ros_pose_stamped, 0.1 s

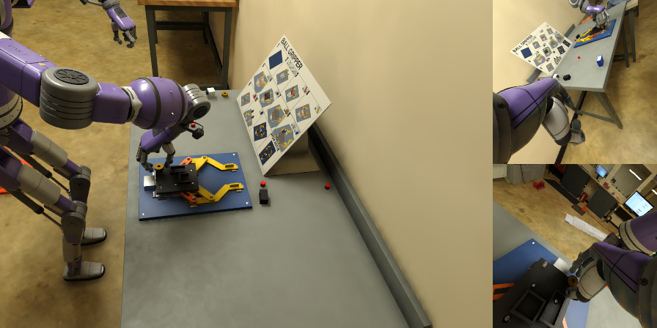R 423 -302 898, 0 1 -100, -100 -6 0, 29, tips 15 25 124, 24 69 125, 6 69 125, -10 40 66. L 327 311 957, -1 0 -100, -70 72 1, 17, tips 17 -25 107, 17 -69 108, 6 -44 74, -10 -40 66. Base. Camera 454 -982 1575, 23 68 -70, 97 -22 10
right_pose: {position: {x: 0.4226, y: -0.3019, z: 0.8981}, orientation: {x: -0.726, y: 0.687, z: 0.004, w: 0.006}}
right_gripper: {position: 0.0292}
right_thumb: {thumb_x: 0.0146, thumb_y: 0.0248, thumb_z: 0.1240}
right_index: {index_x: 0.0237, index_y: 0.0687, index_z: 0.1247}
right_middle: {middle_x: 0.0062, middle_y: 0.0692, middle_z: 0.1251}
right_ring: {ring_x: -0.0098, ring_y: 0.0399, ring_z: 0.0664}
left_pose: {position: {x: 0.3265, y: 0.3108, z: 0.9571}, orientation: {x: 0.377, y: -0.926, z: -0.001, w: 0.006}}
left_gripper: {position: 0.0166}
left_thumb: {thumb_x: 0.0174, thumb_y: -0.0247, thumb_z: 0.1065}
left_index: {index_x: 0.0169, index_y: -0.0691, index_z: 0.1078}
left_middle: {middle_x: 0.0064, middle_y: -0.0436, middle_z: 0.0745}
left_ring: {ring_x: -0.0100, ring_y: -0.0404, ring_z: 0.0659}
base: {forward: 0.0000, left: 0.0000, turn_left: 0.000}

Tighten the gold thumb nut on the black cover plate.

right_pose: {position: {x: 0.4229, y: -0.3031, z: 0.8951}, orientation: {x: -0.805, y: 0.593, z: -0.002, w: -0.002}}
right_gripper: {position: 0.0291}
right_thumb: {thumb_x: 0.0142, thumb_y: 0.0246, thumb_z: 0.1241}
right_index: {index_x: 0.0237, index_y: 0.0679, index_z: 0.1247}
right_middle: {middle_x: 0.0062, middle_y: 0.0692, middle_z: 0.1250}
right_ring: {ring_x: -0.0098, ring_y: 0.0398, ring_z: 0.0664}
left_pose: {position: {x: 0.3263, y: 0.3106, z: 0.9570}, orientation: {x: 0.377, y: -0.926, z: 0.000, w: 0.006}}
left_gripper: {position: 0.0168}
left_thumb: {thumb_x: 0.0176, thumb_y: -0.0242, thumb_z: 0.1065}
left_index: {index_x: 0.0166, index_y: -0.0691, index_z: 0.1078}
left_middle: {middle_x: 0.0063, middle_y: -0.0439, middle_z: 0.0745}
left_ring: {ring_x: -0.0100, ring_y: -0.0407, ring_z: 0.0654}
base: {forward: 0.0001, left: -0.0001, turn_left: 0.000}
